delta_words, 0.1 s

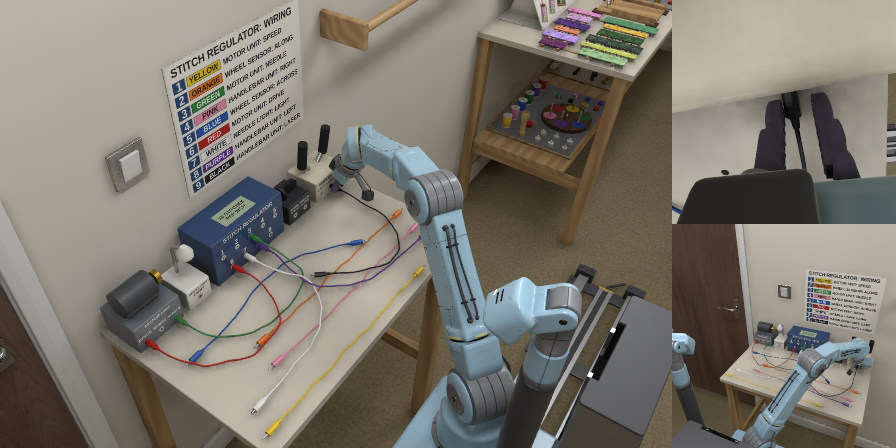R -7 1057 1307, -33 91 24, 59 0 80, 21. Base. Camera 1939, 0 67 74, 100 1 0

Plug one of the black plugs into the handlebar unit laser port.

R right 1 up 6 near 2 B500500500
